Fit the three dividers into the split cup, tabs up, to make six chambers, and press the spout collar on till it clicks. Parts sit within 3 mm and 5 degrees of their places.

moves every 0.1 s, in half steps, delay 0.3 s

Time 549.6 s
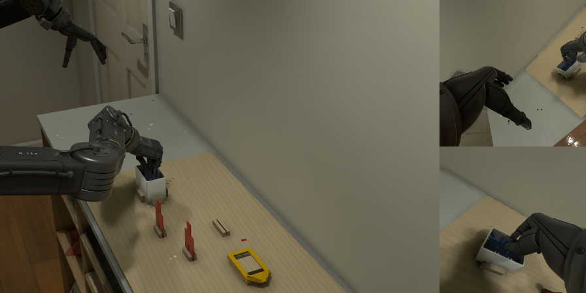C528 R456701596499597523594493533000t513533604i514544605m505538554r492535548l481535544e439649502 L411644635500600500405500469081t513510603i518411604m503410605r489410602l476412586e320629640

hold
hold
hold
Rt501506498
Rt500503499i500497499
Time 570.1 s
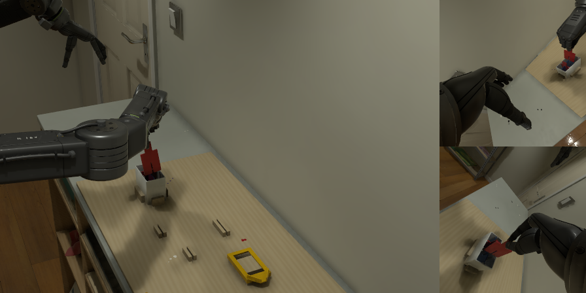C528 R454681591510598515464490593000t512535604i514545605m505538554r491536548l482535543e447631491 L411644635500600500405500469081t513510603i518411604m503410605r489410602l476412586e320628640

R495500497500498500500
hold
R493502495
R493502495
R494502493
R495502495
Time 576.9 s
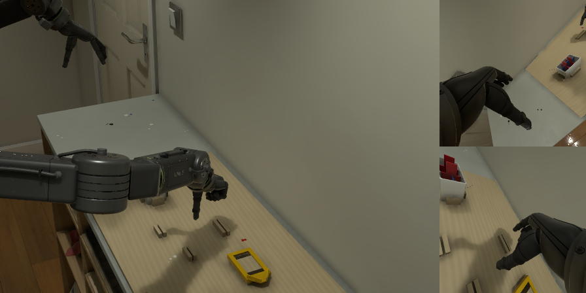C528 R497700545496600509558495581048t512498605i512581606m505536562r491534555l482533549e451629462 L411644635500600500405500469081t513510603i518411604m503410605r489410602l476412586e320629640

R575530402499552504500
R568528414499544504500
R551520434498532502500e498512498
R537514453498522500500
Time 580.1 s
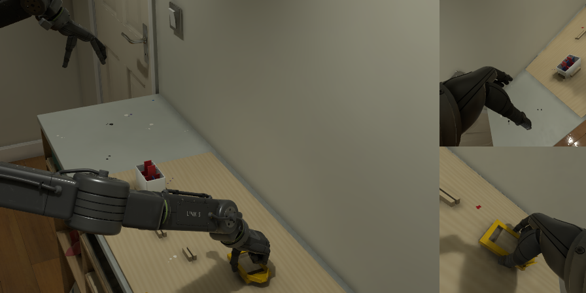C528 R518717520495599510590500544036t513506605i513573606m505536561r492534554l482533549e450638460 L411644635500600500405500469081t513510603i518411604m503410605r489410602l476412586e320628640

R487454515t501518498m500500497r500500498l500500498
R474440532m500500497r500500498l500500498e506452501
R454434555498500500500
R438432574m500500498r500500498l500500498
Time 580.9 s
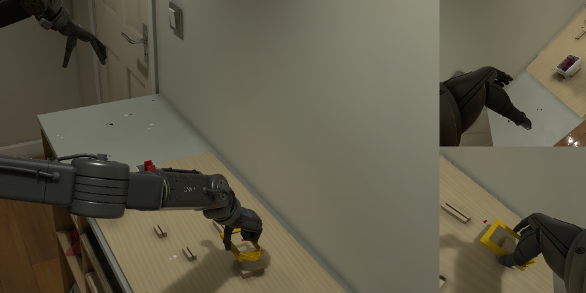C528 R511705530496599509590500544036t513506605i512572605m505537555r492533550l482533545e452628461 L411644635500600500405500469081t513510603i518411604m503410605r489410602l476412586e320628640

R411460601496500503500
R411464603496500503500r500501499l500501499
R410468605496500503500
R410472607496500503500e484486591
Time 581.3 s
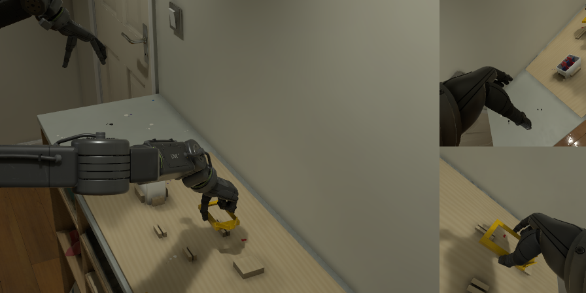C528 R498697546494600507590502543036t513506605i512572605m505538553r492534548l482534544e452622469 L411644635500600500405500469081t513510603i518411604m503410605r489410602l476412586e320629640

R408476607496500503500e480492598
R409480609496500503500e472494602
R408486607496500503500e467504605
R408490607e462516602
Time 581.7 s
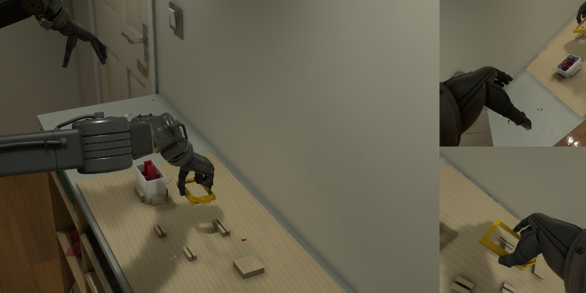C528 R484692563493600505590504543036t513506605i512572605m505538553r492535547l482535543e450620483 L411644635500600500405500469081t513510603i518411604m503410605r489410602l476412586e320628640

R410502607498498502500e459546597 Le502498500
R415514602498498502500e454572593
R426528587498500502500e452586582
R441540568e452586565
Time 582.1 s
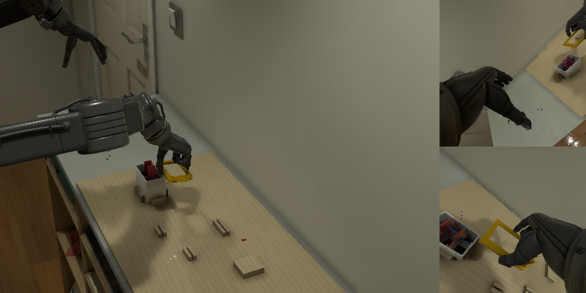C528 R470690581491600503590507543036t513506605i512572605m505538553r492535547l482535543e445622499 L411644635500600500405500469081t513510603i518411604m503410605r489410602l476412586e320628640

R460542543e462570543
R476536523500500500500e471552529
R488524509e483532516
hold
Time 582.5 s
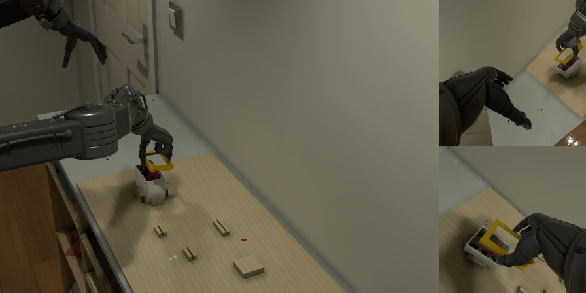C528 R459695595490599501590509543036t513506605i512572605m505538553r492535547l482535543e438634510 L411644636500600500405500469081t513510603i518411604m503410605r489410602l476412586e320628640

hold
hold
hold
hold
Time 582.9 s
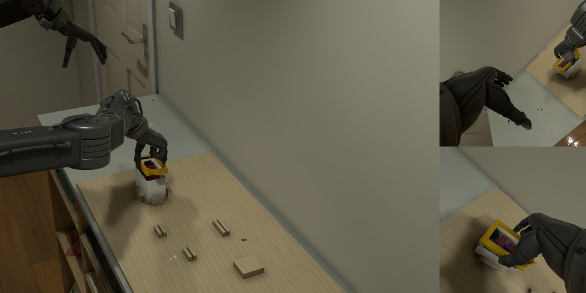C528 R457699597490599501590509543036t513506605i512572605m505538553r492535547l482535543e436638512 L411644635500600500405500469081t513510603i518411604m503410605r489410602l476412586e320628640

hold
R501498496
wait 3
R499498496
R497498495500500498500
R496500493e498512500
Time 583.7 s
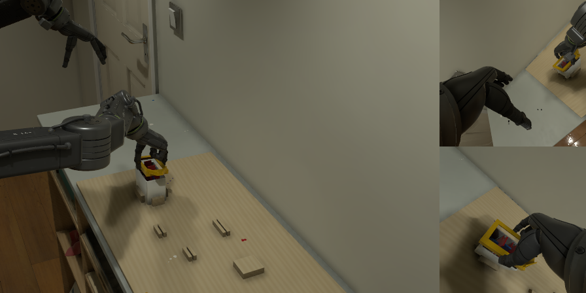C528 R457699597490599501590509543036t513506605i512572605m505538553r492535547l482535543e436638511 L411644635500600500405500469081t513510603i518411604m503410605r489410602l476412586e320628640

R497504495e496518499
R499506494500500498500e495522503
R499506494
R496504493
R496502491
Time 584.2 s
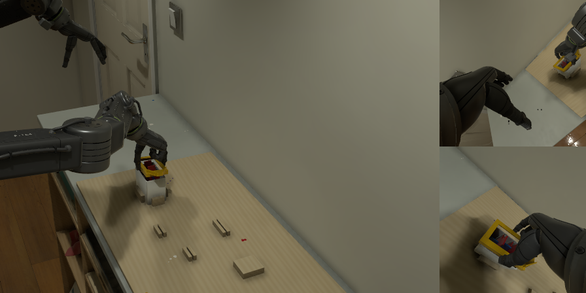C528 R457699597491600501590508543036t513506605i512572605m505538553r492535547l482535543e436640511 L411644635500600500405500469081t513510603i518411604m503410605r489410602l476412586e320628640

R494502491
R494500489
R494500491501500496500
R496502491505500493500
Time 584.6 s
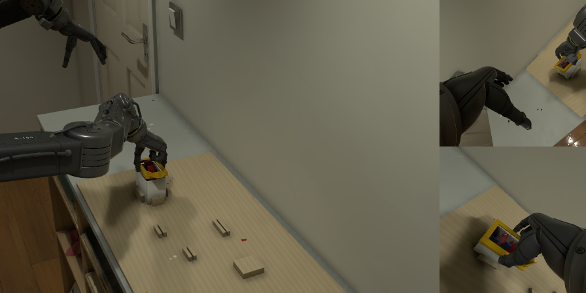C528 R456700596491600500590508543036t513506605i512572605m505538553r492535547l482535543e436641510 L411644635500600500405500469081t513510603i518411604m503410605r489410602l476412586e320628640

R496504493506500489500e502514491
R496506493508500490500e503522485
R496506493511500494500e503528485
R499504494512500498500
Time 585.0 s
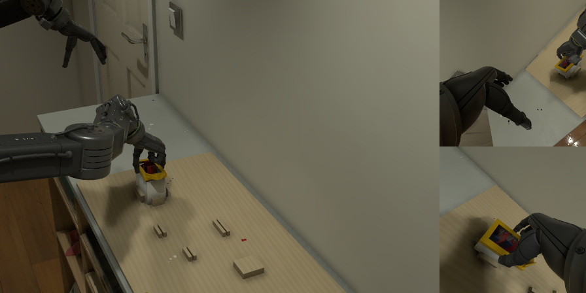C528 R456701595495600502590504543036t513506605i513572605m505538553r492535547l482535543e437642509 L411644635500600500405500469081t513510603i518411604m503410605r489410602l476412586e320628640

R501506496510500500500t500518498r500501499
hold
R500504500
hold
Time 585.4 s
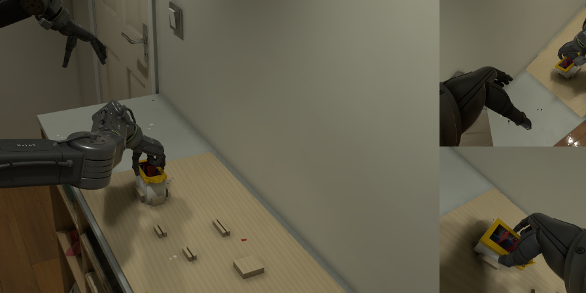C528 R456702595497600507590499543036t513506605i513572605m505538553r492535547l482535543e438645506 L411644635500600500405500469081t513510603i518411604m503410605r489410602l476412586e320628640

hold
hold
R500496500494500501500
R500490502486498503500
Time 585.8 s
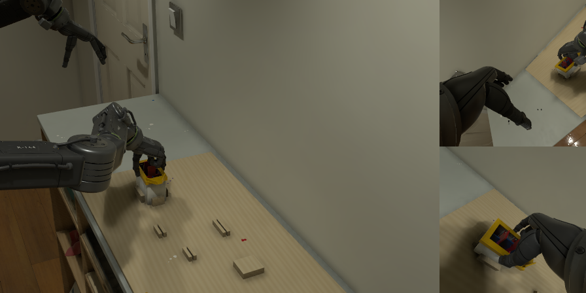C528 R456702595497600509590499543036t512506604i512572605m505538553r492536547l482535543e438646505 L411644635500600500405500469081t513510603i518411604m503410605r489410602l476412586e320628640

R501486506480498504500
R499484506478498505500
R498482509482500502500
R498484509488500501500
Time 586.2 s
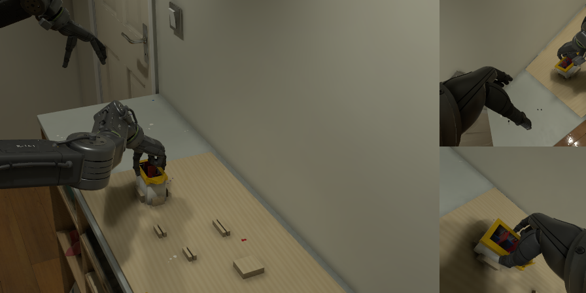C528 R457702596496600503590503544036t512506604i512572605m505538553r492536547l482535543e436645508 L411644635500600500405500469081t513510603i518411604m503410605r489410602l476412586e320628640

hold
hold
hold
hold
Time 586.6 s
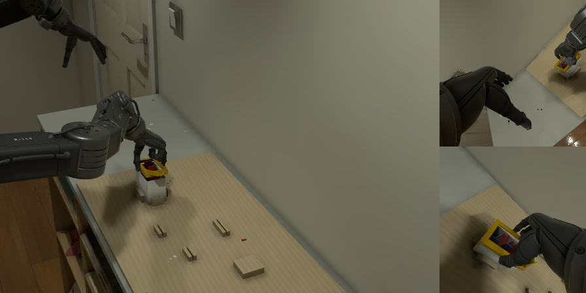C528 R456699597494600495590507544036t512506604i512572605m505538553r492536547l482535543e434642513 L411644635500600500405500469081t513510603i518411604m503410605r489410602l476412586e320628640

R498498498500500500500
hold
hold
hold
R499498494505500503500
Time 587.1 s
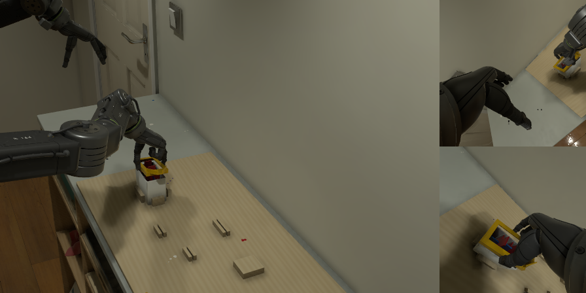C528 R457699597494600494590508543036t512506604i512572605m505538553r492536547l482535543e433642514 L411644635500600500405500469081t513510603i518411604m503410605r489410602l476412586e320628640

R500498492508502507500
R500502492508502507500
R501504494
R497506495
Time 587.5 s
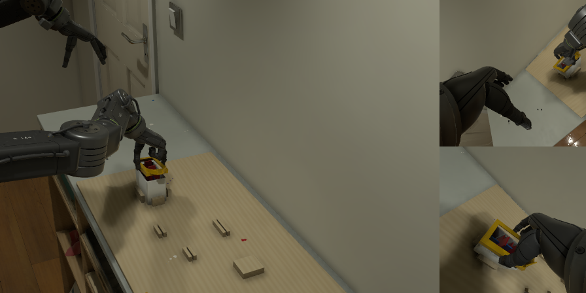C528 R456699597493600496590508544036t512506604i512572605m505538553r492536547l482535543e434643513 L411644635500600500405500469081t513510603i518411604m503410605r489410602l476412586e320628640

R495504495
R494504491
R496502489
R498500488502500498500
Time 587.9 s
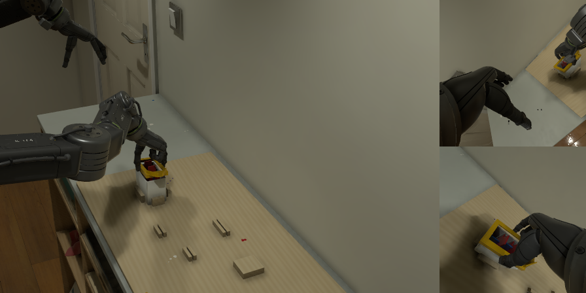C528 R456700597491600498590509543036t512506604i512572605m505538553r492536547l482535543e434644511 L411644635500600500405500469081t513510603i518411604m503410605r489410602l476412586e320628640

R498500490503500495500
R496502493505500493500
R494504493506500491500
R494504493508500490500
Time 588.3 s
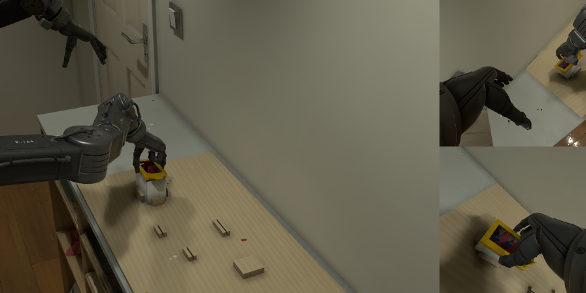C528 R456701596492600499590508543036t512506604i512572605m505538553r492536547l482535543e435644510 L411644635500600500405500469081t513510603i518411604m503410605r489410602l476412586e320628640

R496506493511500492500
R499506494510500498500
R499506496509500502500
R500504498507500503500
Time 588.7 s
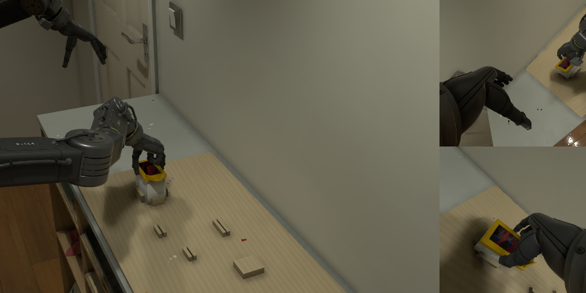C528 R456702595497600503590501543036t512506604i513572605m505538553r492536547l482535543e437645508 L411644635500600500405500469081t513510603i518411604m503410605r489410602l476412586e320628640

R500502498
hold
hold
Rt502522498i501479498
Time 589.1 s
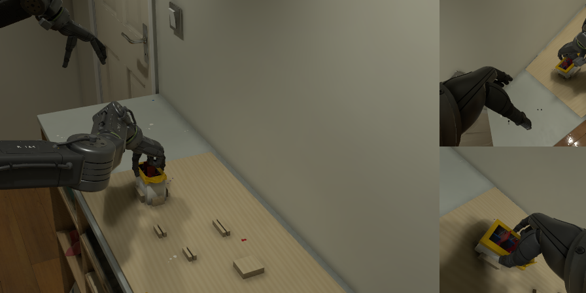C528 R456703595496600507590500543036t512506604i513572605m505538553r492536547l482535543e437646506 L411644635500600500405500469081t513510603i518411604m503410605r489410602l476412586e320628640

R500500498t503532494i503469494
R500502498t503533493i503468493
R500506498t503535492i504466492
R500506498
R500510498t503533493
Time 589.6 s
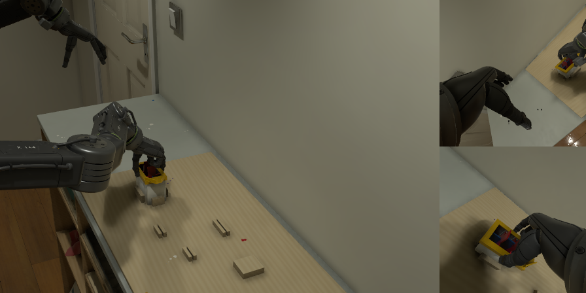C528 R456703595496600507590500543036t512507604i512572605m505538553r492536547l482535543e437647506 L411644635500600500405500469081t513510603i518411604m503410605r489410602l476412586e320628640

R500514498t502530494i502469494
R500518498t502527495i502472495
R498520498500500500500t502525496i502475496e490522502
R497524496t502523497i502477497
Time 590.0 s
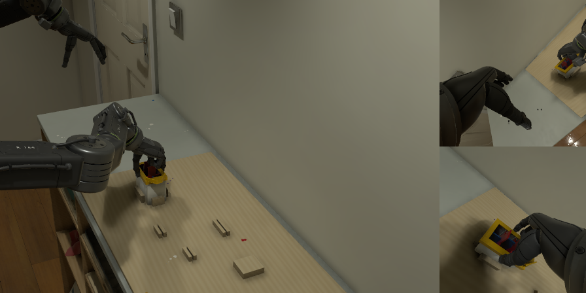C528 R456703595497600507590500543035t513507605i513572605m505538552r492536547l482535543e437647507 L411644635500600500405500469081t513510603i518411604m503410605r489410602l476412586e320628640

R497526496t501522497i502479497
Rt501521498i502480498
R500500500500500500500t501522497i502479497
R500500498t501523497i502478497
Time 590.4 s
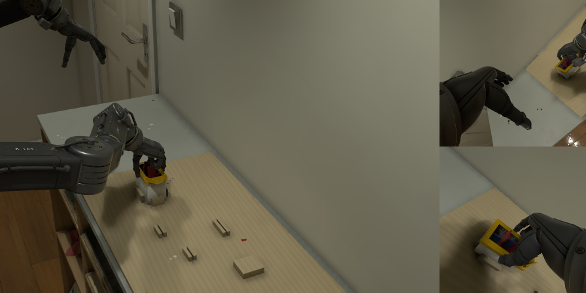C528 R456703596497600507590499543036t513506604i512572605m505538551r492536547l482535543e436648507 L411644635500600500405500469081t513510603i518411604m503410605r489410602l476412586e320628640

hold
hold
hold
hold
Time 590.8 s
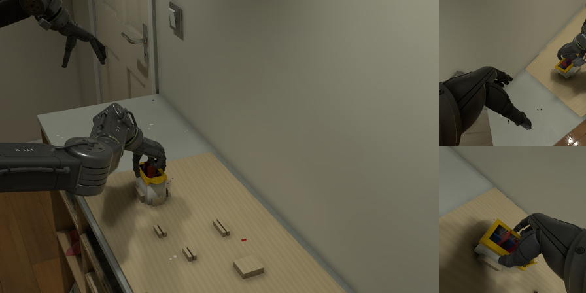C528 R456703596497600507590499543036t513505604i513571605m505538552r492536547l482535543e436648507 L411644635500600500405500469081t513510603i518411604m503410605r489410602l476412586e320628640

R495500497500500502500
Rt501519499i501483499
Rt500506500i500494500
R497500495t500499500i500501500
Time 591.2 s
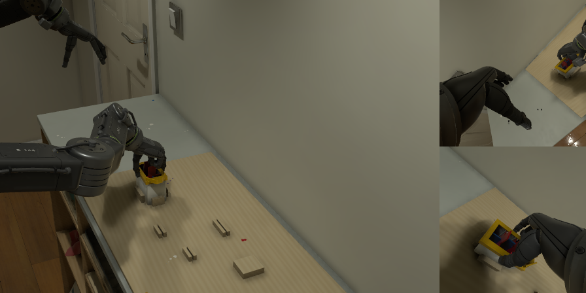C528 R456703596497600507590499543036t513506604i513571605m505538553r492536547l482535543e436648506 L411644635500600500405500469081t513510603i518411604m503410605r489410602l476412586e320628640

Rt500498500
Rt500498500i500501500
Rt500498500i500502500
Rt500496500i500504500m500500501r500499501l500500501
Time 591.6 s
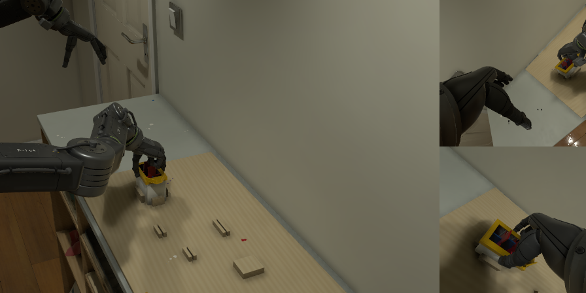C528 R456703596497600507590500543039t512504604i513574605m505538553r492536547l482535543e437649506 L411644635500600500405500469081t513510603i518411604m503410605r489410602l476412586e320628640

Rt500497500m500500504l501498502
Rt500499500i500502500m500500506r500500504l500498504
Rm500499509r500499503l500499503
R500500498m500500508r500499506l500500502
R500496498496500499500t500501500m500501507l500500501
R498494498493500497500m500501507r500499504l500500501
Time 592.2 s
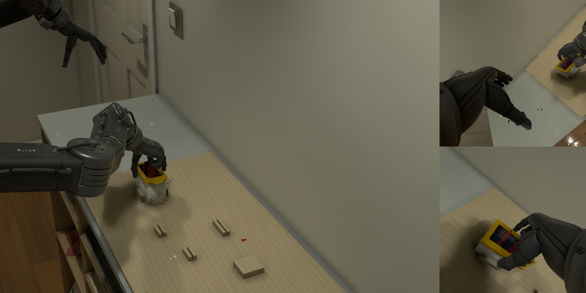C528 R456703595497600507590500544045t512500604i513578605m505537556r492535549l482533546e437648506 L411644635500600500405500469081t513510603i518411604m503410605r489410602l476412586e320628640

R498490498489500496500m500501507l500500501
R496486499489500496500l501500501
Rl501500503
R498490498495500497500m500499498
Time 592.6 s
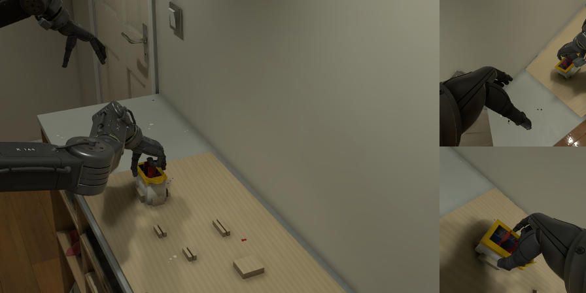C528 R456702596498600505590500544044t512501604i513578605m505537564r492534555l482533547e436647507 L411644635500600500405500469081t513510603i518411604m503410605r489410602l476412586e320628640

R497494496m500499495
Rt500503500i500497500
Rt500509500i500491500m500500497
Rt500513500i500488500
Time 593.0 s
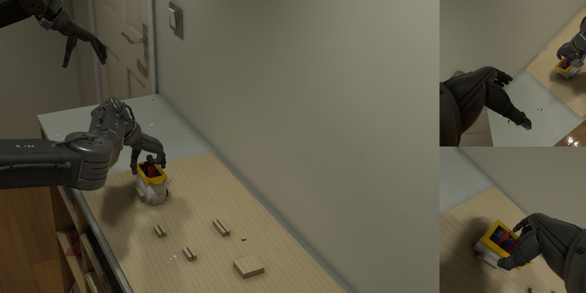C528 R455701596499600501590501543044t512501604i513578605m505537567r492533555l482533550e435646509 L411644635500600500405500469081t513510603i518411604m503410605r489410602l476412586e320628640

Rt500502500i500497500
Rt501504500i501495500m500500498r500501499l500500499
Rl500500498
Rt501506500i501491500m500500498r500501498
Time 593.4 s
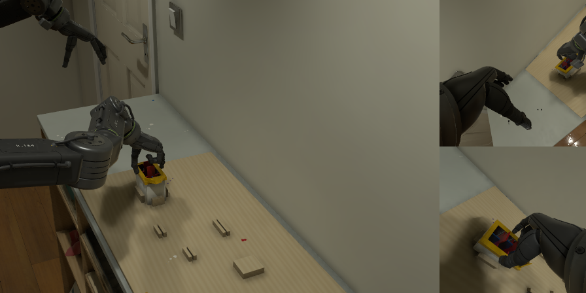C528 R456701596500600500590500543032t512510604i512572605m505537563r492533555l482533550e435646509 L411644635500600500405500469081t513510603i518411604m503410605r489410602l476412586e320628640

Rt500506500i500490500m500500498
Rt500506500l500500499
hold
Rt500506499i501490499
Rt500508499i501489499m500500499r499500499l500500499
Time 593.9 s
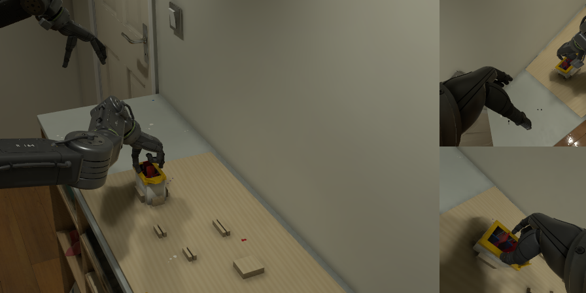C528 R456700596500600500590500544027t513513604i512569605m505537560r492534553l482533548e435646509 L411644635500600500405500469081t513510603i518411604m503410605r489410602l476412586e320628640

Rt500509499i501487499
Rt500510499i501486499m500500499r500500499
R497506496t501512498i502485498m500500499r500500499
R497510496t501513498i502483498m500500499l500501499
R497512496t501514497i502482497m500500499r500500499
R498516498
R498520498t501516497i502480497m500500499r500501498l501500499
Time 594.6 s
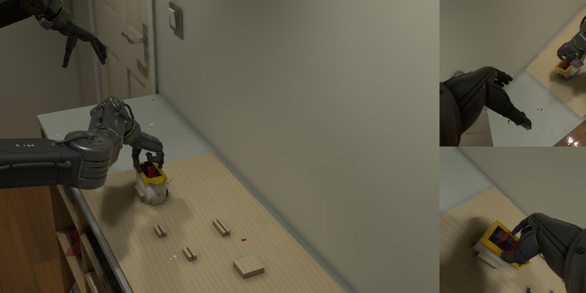C528 R455700595500600500590500543027t513514604i513569606m505537558r492534552l482533547e435646509 L411644635500600500405500469081t513510603i518411604m503410605r489410602l476412586e320628640

R498522498t501518496i502478496m500500498
R498522498
R497526496t502520496i503476496l500500499
R499528496t502521496i503475495m500500499r500500499
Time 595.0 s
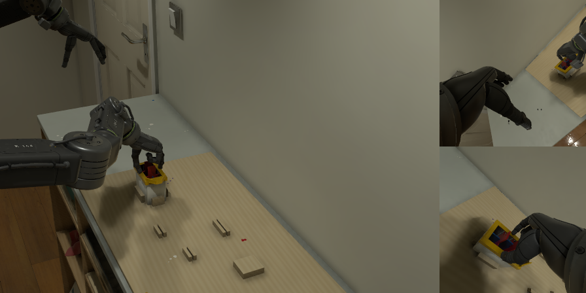C528 R455701596500600501590499543027t512514604i512569605m505537557r492535550l482534546e435647509 L411644635500600500405500469081t513510603i518411604m503410605r489410602l476412586e320628640

R502500500500500500500t502522495i503473494
R500500498500500502500t502523495i503472494m500501499r500501499l500501499
Rt502525494i503471493m500501499r500501499
Rt503527493i504471493r500501499
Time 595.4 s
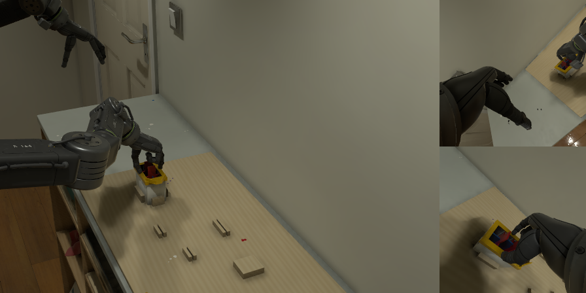C528 R455701596501600501590499543027t512514604i512569605m505537555r492535549l482534545e435647510 L411644635500600500405500469081t513510603i518411604m503410605r489410602l476412586e320628640

Rt503528492i504471492m500500499r500500499l500500499
hold
Rt502528492i503470492m500500499r500500499l500500499
R497490496t501523495i502475495m500500501r499500500l500500501
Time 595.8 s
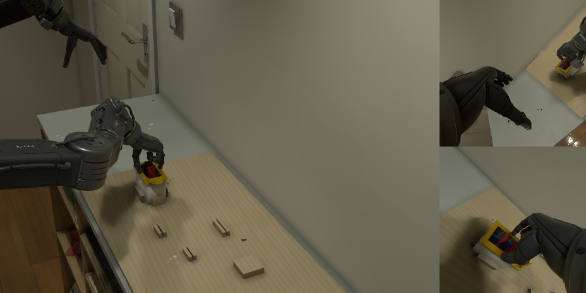C528 R456701596500600501590499543027t513513604i513568605m505538554r492536548l482535544e435647509 L411644635500600500405500469081t513510603i518411604m503410605r489410602l476412586e320628640

R497472496t501506500i501492500m500499504r500498502l500500502
R497444495t500489501i500508501m500500505r500499505l501498505
R494418493t500484500i500513500m500499507r500499504l500499503e518440498
R489400486i500515499m500500505e524414497
R483392477i500507499r500500502l500500501e528398486
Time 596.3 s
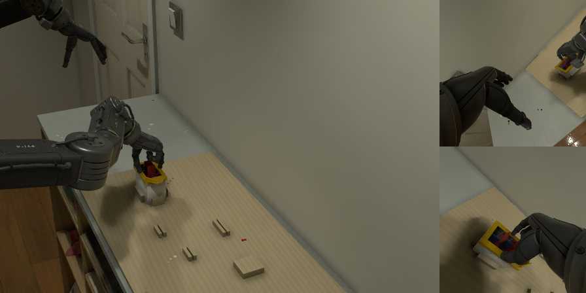C528 R456699596500600501590500543027t513513605i513568606m505537556r492535549l481535544e436645508 L411644636500600500405500469081t513510603i518411604m503410605r489410602l476412586e320628640

R476400462t500497499m500500502e528398478
R469416449r500500502l500500501e529410463
R466440446r500500502l500500501e521426465 Le500498500
R469460451l500500501e516442468
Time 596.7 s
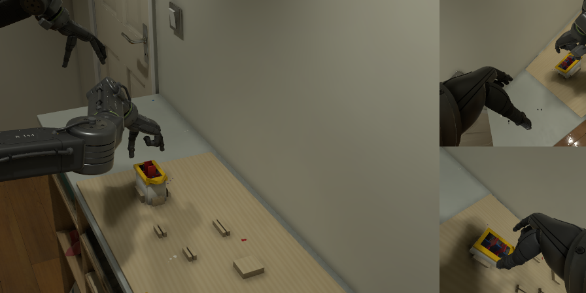C528 R454684594500600501590499544049t513498605i513581605m505537562r492534553l481534547e441631506 L411644635500600500405500469081t513510603i518411604m503410605r489410602l476412586e320628640

R478478466
R488488480l501500501
hold
hold
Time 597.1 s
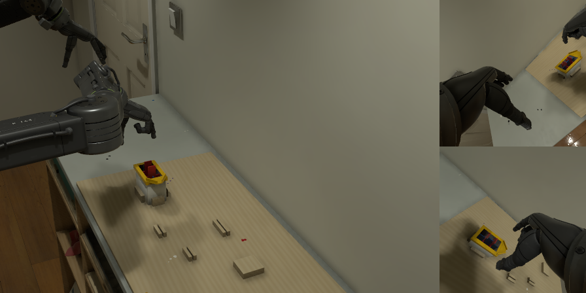C528 R449674586500600502590499544049t513497604i513581606m505537563r492534555l481533549e444621501 L411644635500600500405500469081t513510603i518411604m503410605r489410602l476412586e320628640

Rl500499501
hold
hold
hold
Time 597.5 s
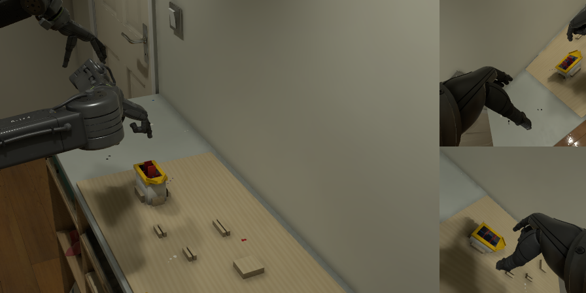C528 R448673585500600501590500543049t513497604i513581606m505537563r492534555l482533549e444620500 L411644635500600500405500469081t513510603i518411604m503410605r489410602l476412586e320628640

hold
hold
hold
hold
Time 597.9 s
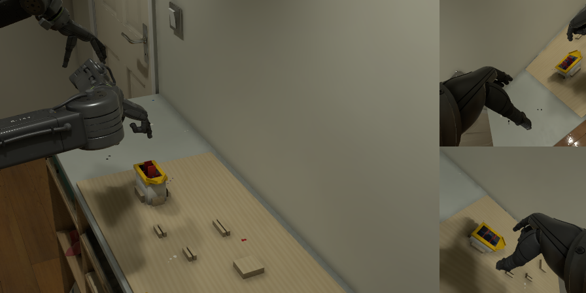C528 R448673585500600501590500543049t513497604i513581606m505537563r492534555l482532550e444620500 L411644635500600500405500469081t513510603i518411604m503410605r489410602l476412586e320628640

hold
hold
hold
hold
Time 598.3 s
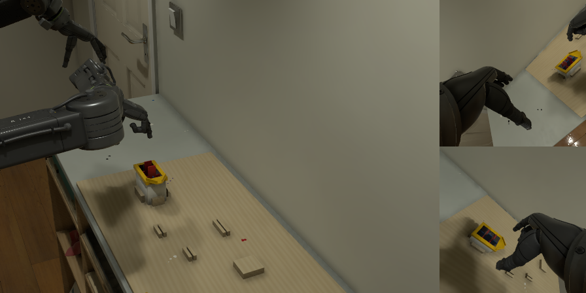C528 R448673585500600501590500543049t513497604i513581605m505537563r492534555l482532550e444620500 L411644635500600500405500469081t513510603i518411604m503410605r489410602l476412586e320628640

done
